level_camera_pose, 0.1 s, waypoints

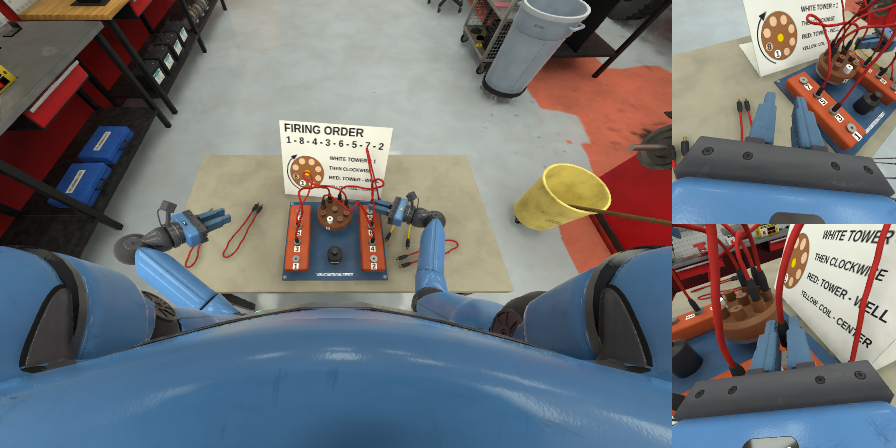R 140 726 452, -89 17 42, 42 0 91, 14. L -349 608 338, 61 44 66, 73 0 -68, 23. Base. Head 0 63. Camera 832, 0 89 45, 100 0 0
R535681363411517542542500591014 L413652334561544566573500432023 B500500500 E500500

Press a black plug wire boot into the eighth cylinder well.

R535682363411518543543501590000 L413652334561544566573501432023 E502499
